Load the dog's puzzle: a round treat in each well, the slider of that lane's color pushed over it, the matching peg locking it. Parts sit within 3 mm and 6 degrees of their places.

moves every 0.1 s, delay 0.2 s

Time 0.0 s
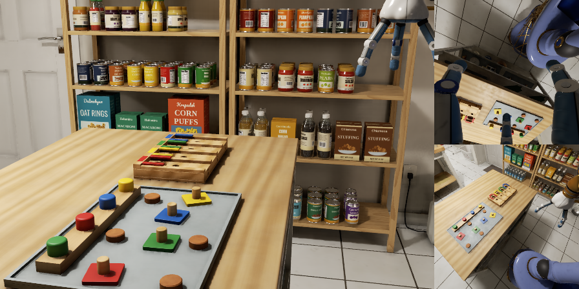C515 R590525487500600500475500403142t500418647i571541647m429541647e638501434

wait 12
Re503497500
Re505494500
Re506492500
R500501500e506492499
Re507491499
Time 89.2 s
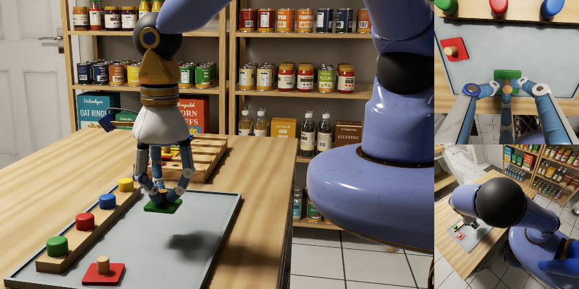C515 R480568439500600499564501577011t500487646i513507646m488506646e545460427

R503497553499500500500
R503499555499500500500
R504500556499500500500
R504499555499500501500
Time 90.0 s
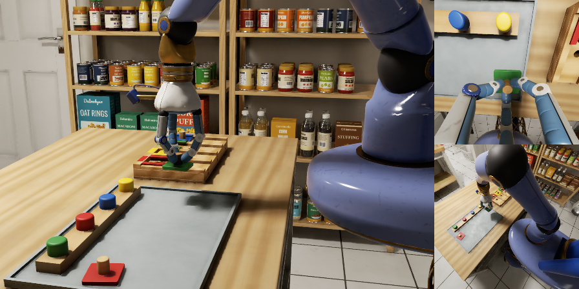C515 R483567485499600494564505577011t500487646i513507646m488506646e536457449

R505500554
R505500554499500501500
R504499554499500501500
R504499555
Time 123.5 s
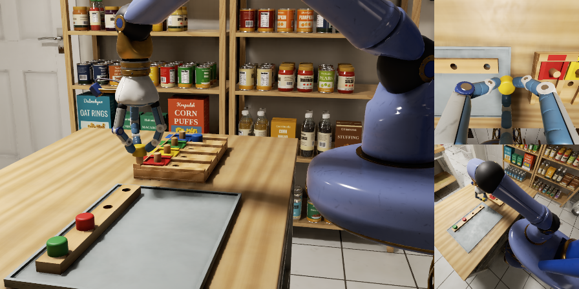C515 R463565499501600500566500575025t500480645i518510646m482510646e521471453

R522500548
R522501549
R522502548500500499500e496503525
R519503543e496505522
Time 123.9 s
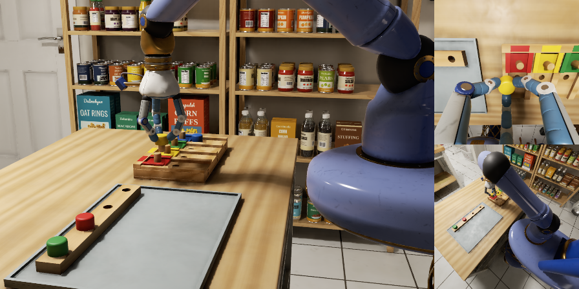C515 R472566520501600500566499575025t500480645i518510646m482510646e521469465

R516506535
R513509527
R509512520
R504514512501500500500
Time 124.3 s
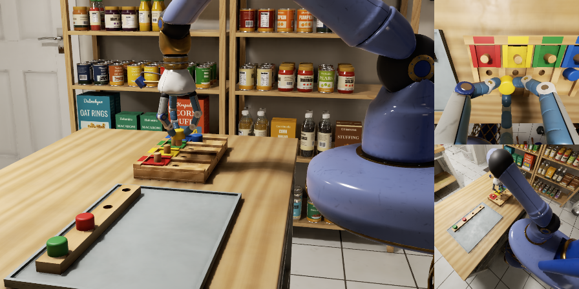C515 R479568536502600500566499575025t500480645i518510646m482510646e519472474

R501515505
R501510501
hold
Rt500513494m517489490
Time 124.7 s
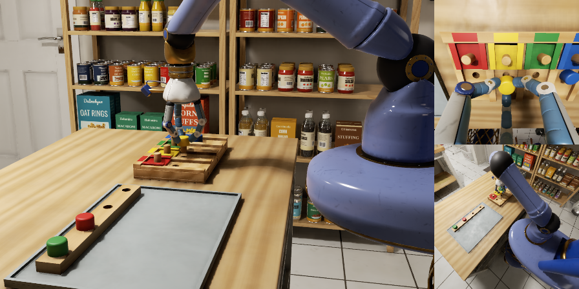C515 R481574539502600500566498575025t500480645i518510646m482510646e518475477

hold
hold
R500502499
R500504499
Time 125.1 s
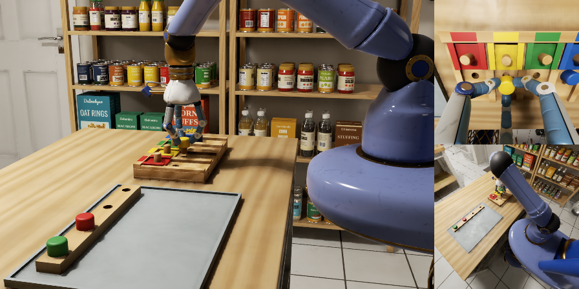C515 R481574539502600501566498575025t500480645i518510646m482510646e518475477

R500505500
R500504500
R500504500
R500504500
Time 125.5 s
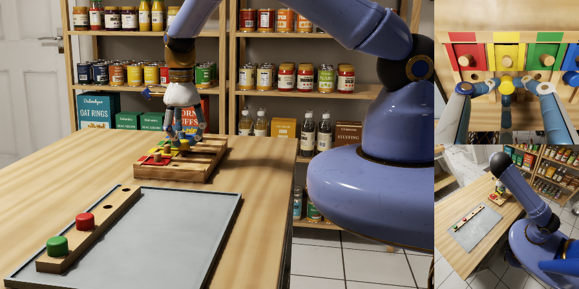C515 R480576539502600501566498575025t500480645i518510646m482510646e517475477

R500505500
R500505500
R500503500
hold
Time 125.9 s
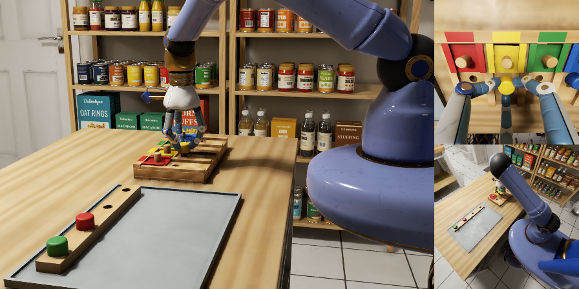C515 R480578539502600501566498575025t500480645i518510646m482510646e517476477

hold
R500503500
R500507500
R500507500
R500504500t500510496i487492493m514492493
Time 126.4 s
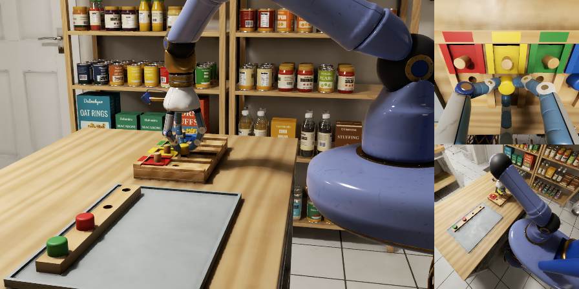C515 R480579539502600501566498575025t500480645i518510646m482510646e516477478

Rt500503499i495497498m505497498
R500499500t500499500i500501500m499500500
Rt500499500i501501500m499501500
Rt500499500i501501500m499501500
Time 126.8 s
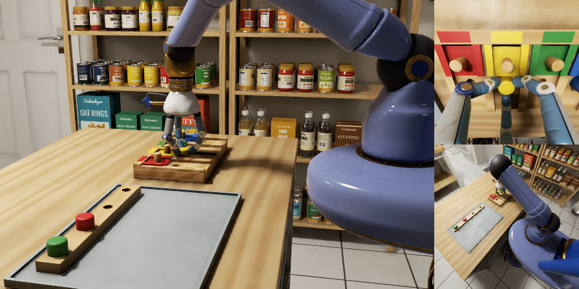C515 R480581539502600501566498575026t500479646i518510646m481510646e516478478

Rt500498500i502501500m499501500
Rm499501500
hold
Rt500499500i502501500m498501500
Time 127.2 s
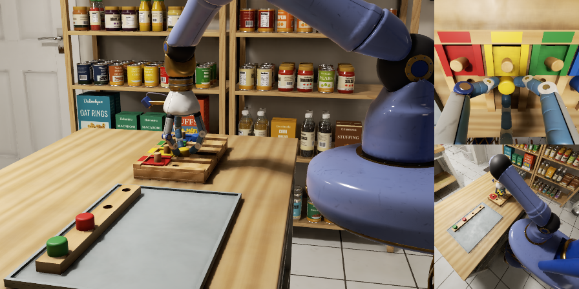C515 R480580539502600501566498575030t500477646i520511646m479511646e516478478

Rt500498500m498501500
hold
R501498500t500498501i501501501
R500489500
R499478497t500496500i504502500m497502500
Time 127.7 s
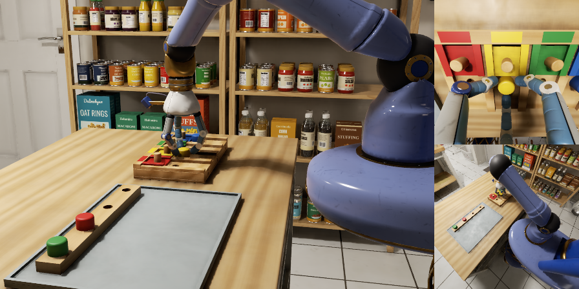C515 R480580539502600501566498575035t500474646i522513646m477513646e516478478

R495474483t500495500i505503500m495503500
R490477468
R486485456
R483493449e504494466
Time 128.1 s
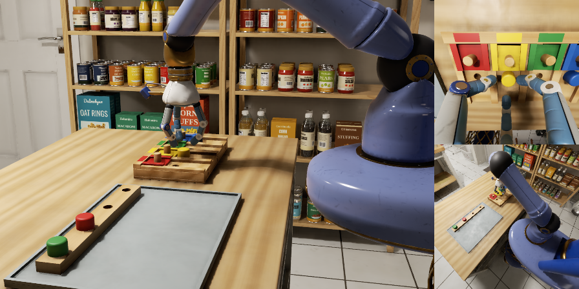C515 R479572534502600501566498575044t500470646i526515647m474515646e519472472

R483498446e503498465
R482499446e504499468
R483500446e505500471
R483500446e505501472
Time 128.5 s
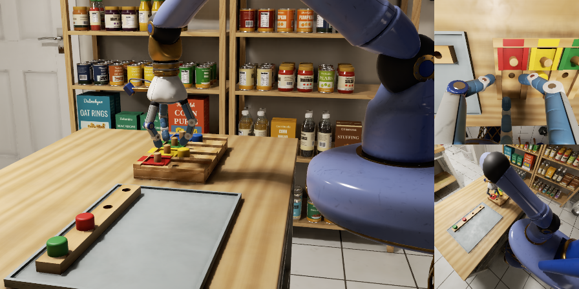C515 R472569512502600501566498575047t500469647i528516647m472516646e521470457

R483500446499500501500e505502473
R482501446
R483500447
R483500447
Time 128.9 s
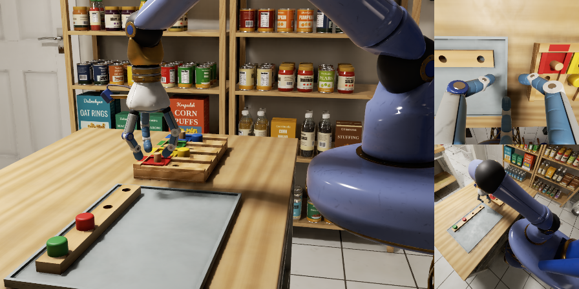C515 R465569489501600501566499575047t500468647i528516647m472516646e524471445

R484500446
R484500446
R484499446
R483500446
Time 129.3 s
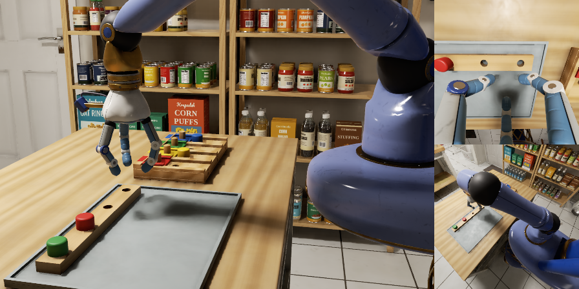C515 R458569465501600501566499575048t500468647i528516647m472516646e525474435

R482500446e499518480
R482500447
R483500448
R484500451499500501500
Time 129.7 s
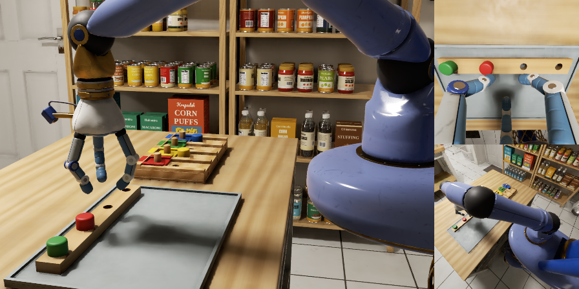C515 R450569442501600501566499575048t500468647i528516647m472516646e525482427

R486501458
R488503466
R491503474
R494503481
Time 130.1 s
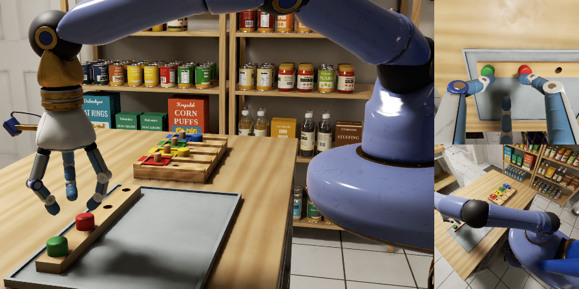C515 R444569422501600501566499575048t500468647i528516647m472516646e522491424

R497501490
R499500497
hold
hold
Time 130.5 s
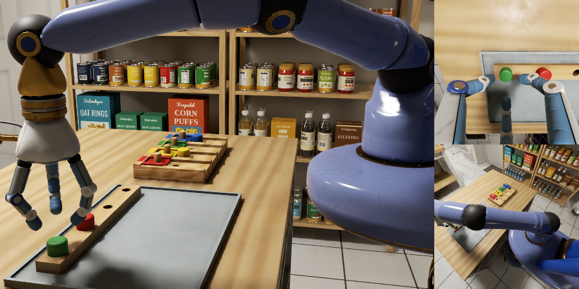C515 R442570415501600500566499575048t500468647i528516647m472516646e520494424

hold
R500511500499500502500
R500521500
R500523500499500502500
R499519500t500503500i497498500m502499500
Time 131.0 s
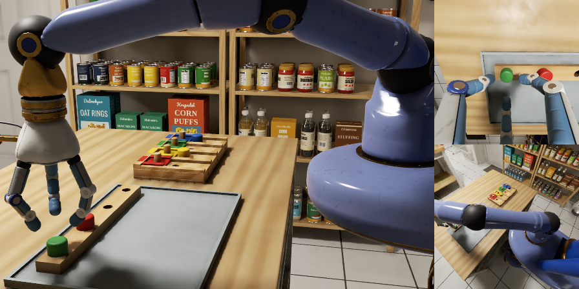C515 R442573415499600499566501575048t500468647i528516647m472516646e521495423

R500512500t500508500i493496500m507496500
Rt500512500i489494500m510495500
Rt500512500i489494500m510495500
Rt500505500i494496500m510495500
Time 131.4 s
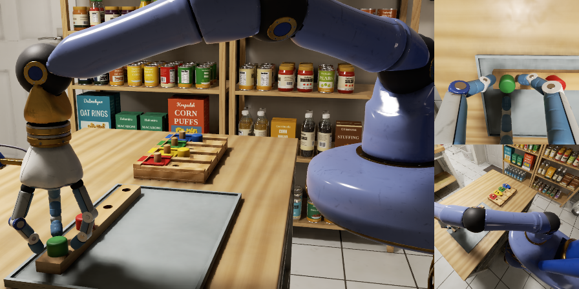C515 R441580415498600499566502575038t500474647i524514647m476514646e520496423

R500500501t500501499i498499499m501499499
Rt500507496i490494494m508495495
Rt500513493i483491490m515492491
R500499500t500512495i485492492m514492493
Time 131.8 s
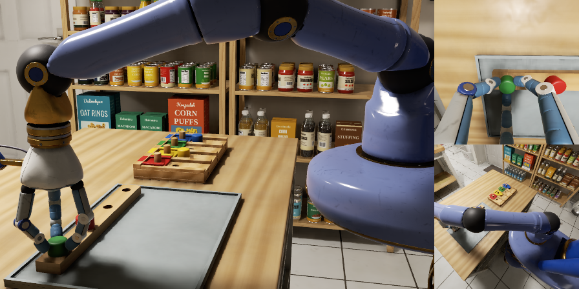C515 R441580415498600499566503575027t500479647i519511648m480511647e520496423

R500494500m514492493
R500488500i485491492
R500482500m515492492
R500480500t500512495i484491492m516492492
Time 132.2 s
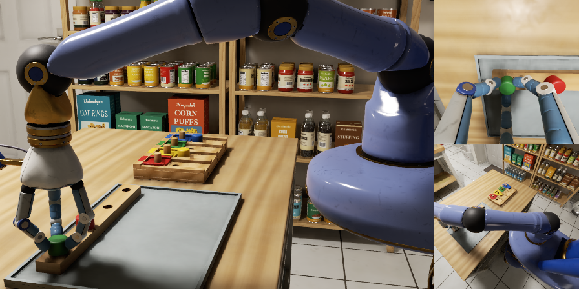C515 R441579415498600499566503575025t500481646i518510646m481510646e521495423

R500480500
R500482500i483491491m516491492
R500490500t500513494
R500496500m517491491
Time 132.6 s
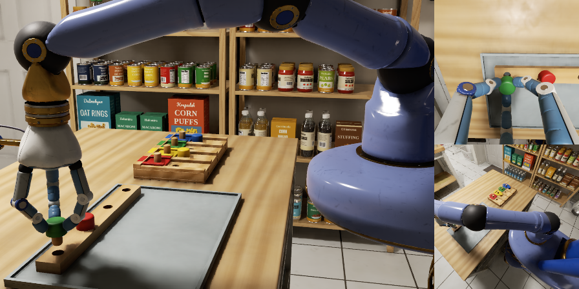C515 R441570415498600498566503575025t500481646i518510646m481511646e522491424

Ri482490490
hold
Rt500514494i481490490m518490491
Rt500514493m518490490
Ri480489489m519490490
Rt500515493
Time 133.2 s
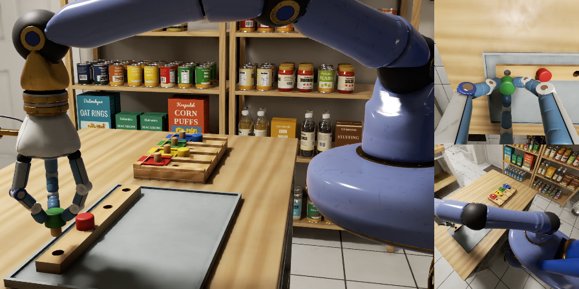C515 R441569415498600499566503575025t500481646i518510646m481511646e522491424

R501499502m520489489
R503496510e503496498
R506493520e505489500
R510492533
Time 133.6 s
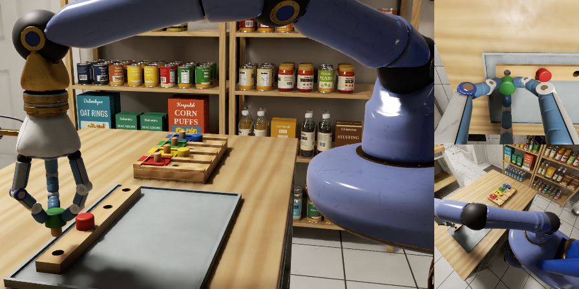C515 R442568416498600498566503575024t500481646i518510646m481511646e522490423

R514493543
R516496549
R516499551501500499500
R516499553
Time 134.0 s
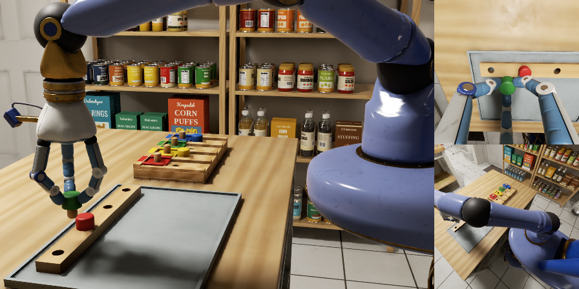C515 R446566431497600498566503575024t500481646i518510646m481511646e526480427

R516499553
R516499552e500488516
R515499552e498490517
R516500552e497491519
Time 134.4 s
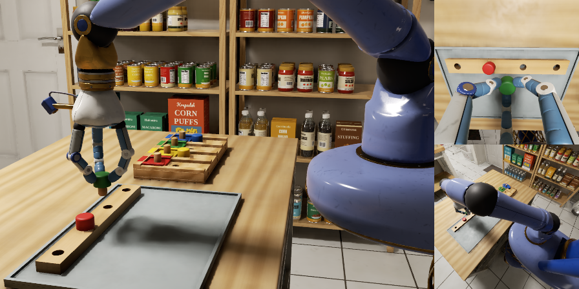C515 R453566454498600498566502575024t500481646i518510646m481511646e527473434

R516500552
R516500552
R515500552500500499500
R516500552
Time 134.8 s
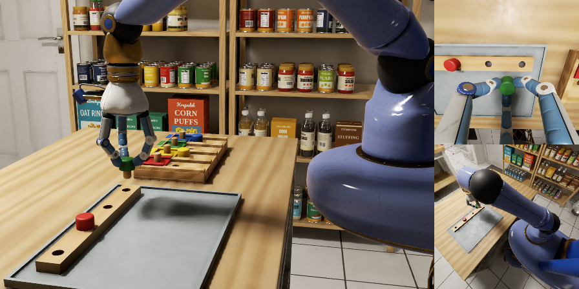C515 R460566476498600499566502575024t500481646i518511646m481511646e526469443

R517499552
R517498552
R516499552
R516500552e494504525
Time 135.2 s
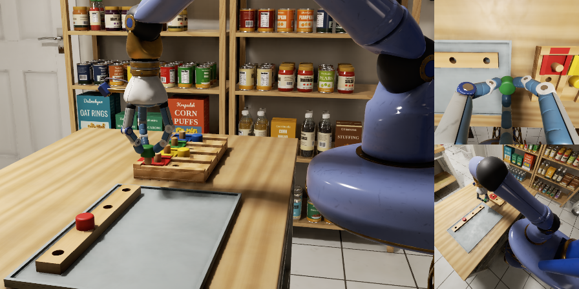C515 R467565499499600498566502575024t500481646i518511646m481511646e524468455

R516500552
R516499552
R516499553501500499500
R516500553
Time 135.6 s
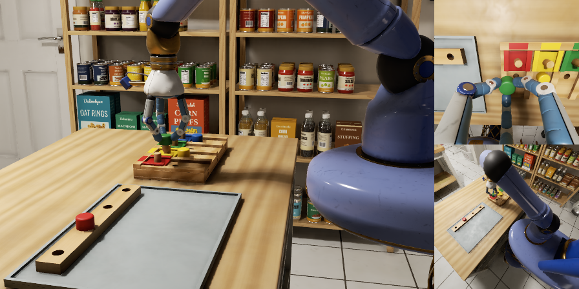C515 R473565521499600498566502575024t500481646i518511646m481511646e521469468

R515501551
R514503546
R513506539
R510509530
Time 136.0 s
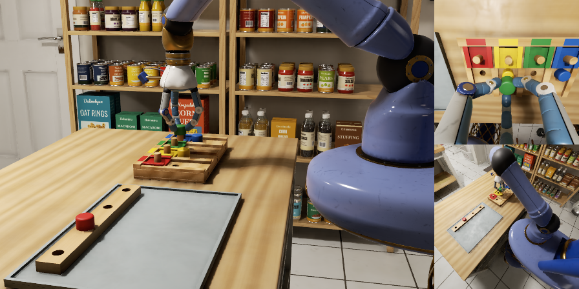C515 R480566544500600499566501575024t500481646i518511646m481511646e520473482

R507512522
R503515513
R501515505
R501509501
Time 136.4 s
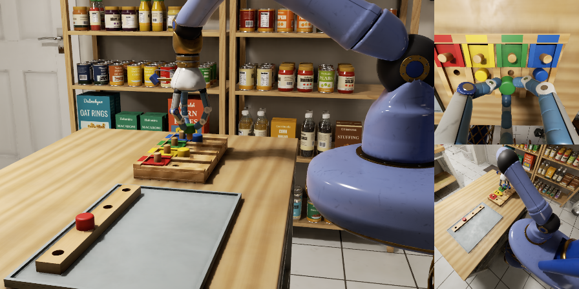C515 R484570556500600499566501575024t500481646i518511646m481511646e519478490

R501503500
R500500500
hold
Ri479489488m520490489
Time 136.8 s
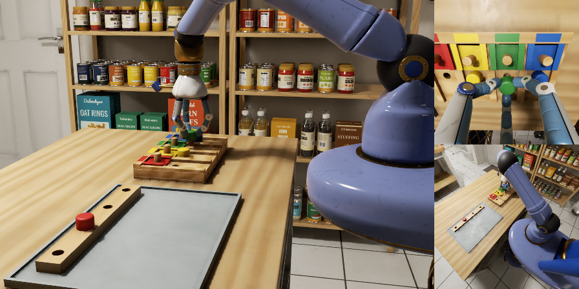C515 R484574556500600499566501575024t500481646i518511646m481511646e518479491

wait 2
R500502500
R500505499
R500505500
R500504500
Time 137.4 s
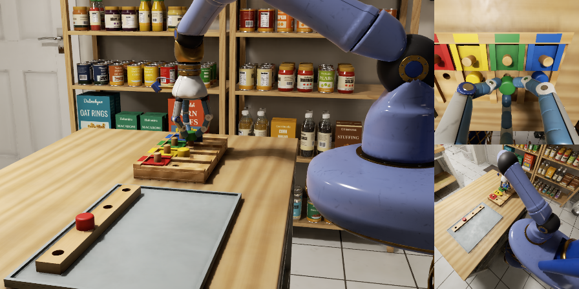C515 R484575556500600499566501575024t500481646i518511646m481511646e518479491

R500504500
R500504500
R500505500
R501505500
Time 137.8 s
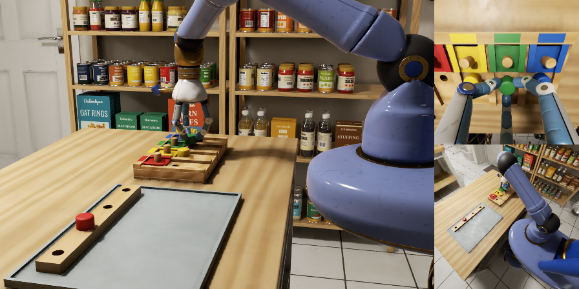C515 R484577556500600499566501575024t500481646i518511646m481511646e518480491

R501504500
hold
hold
hold
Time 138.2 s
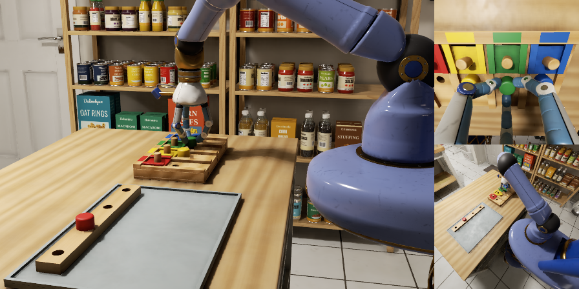C515 R484578556500600499566501575024t500481646i518511646m481511646e517481491

R500502500
R500505500e497504498
R500506500
R500504499t500511496i484492492m516493493
R500501500t500504499i494497498m506497498
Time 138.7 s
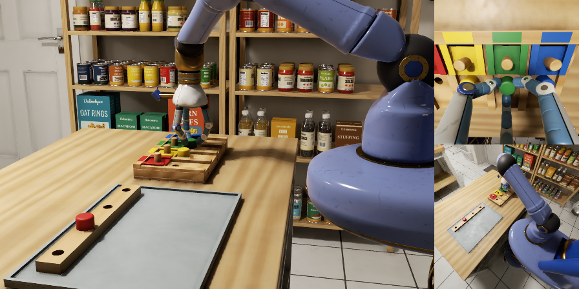C515 R484580556500600499566501575024t500481646i518511646m481511646e516482491

R500499500t500499500i501500500m499500500
Ri501501500m499500500
Rt500498499i501501499m499501499
Rt500498499i501501499m499501499
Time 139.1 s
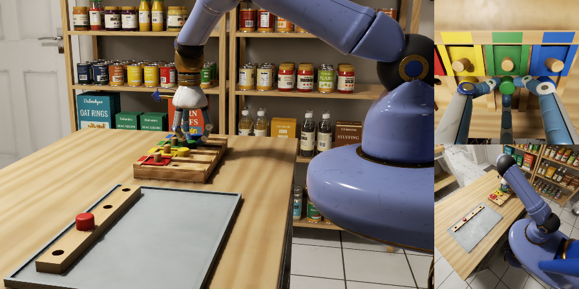C515 R484580556500600499566501575028t500480646i520512647m480512646e516482491

Rt500496500i503502500m497502500
Rt500497500
Rt500497500
Rt500498500
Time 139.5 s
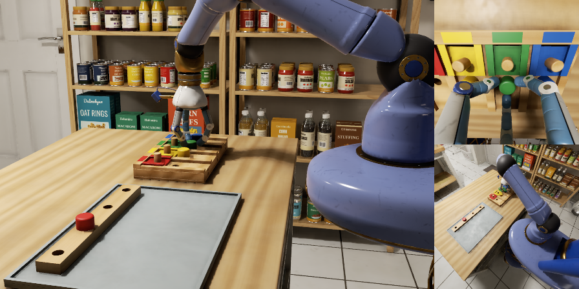C515 R484580556500600499566501575035t500476646i522513647m477513646e516482491

Rt500498501i501500500
R500498500
R500489499
R500479497t500497500i503501500m498501500
R496476484t500495500i505502500m496502500
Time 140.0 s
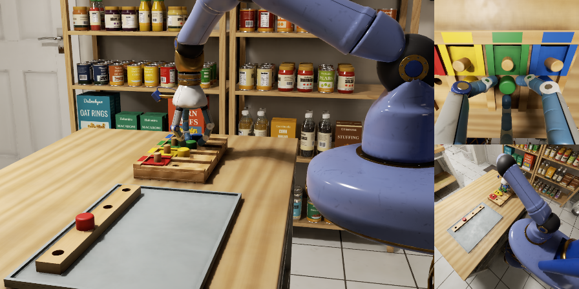C515 R484578556500600499566501575037t500473647i523514647m477513646e517481491

R491479470i504502500m496502500
R486485457t500497500
R484492451
R482497448
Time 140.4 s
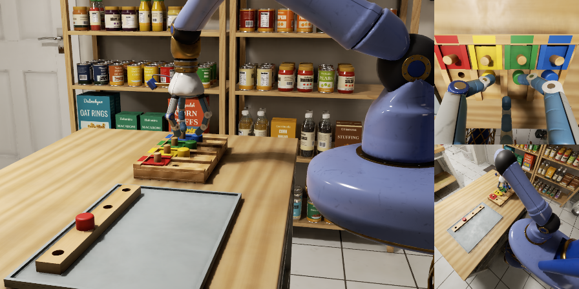C515 R480570544500600499566501575046t500469647i527515647m473515646e519474481

R482499448e501495465
R482499448e501497465
R483500448
R483500449
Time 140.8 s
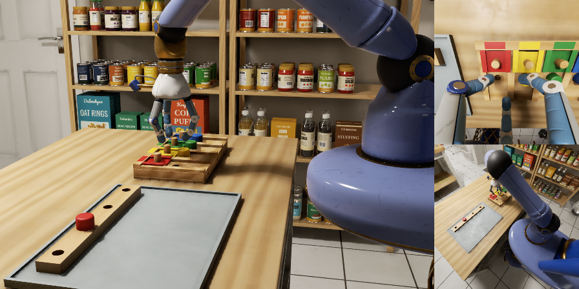C515 R473569522500600499566501575047t500468647i528516647m472516646e520471466

R483500449
R483500448500499500500
R483500448
R483500448
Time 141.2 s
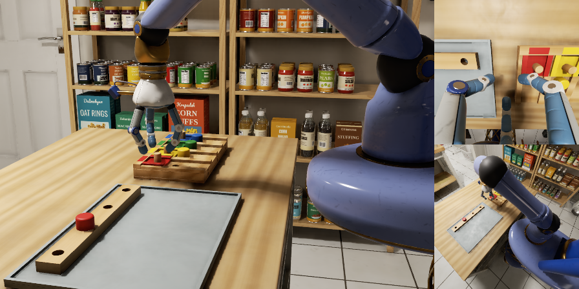C515 R466569500500600500566500575047t500468647i528516647m472516646e522470453

R483500449
R483500449e502509474
R484500448
R483500448500500500500
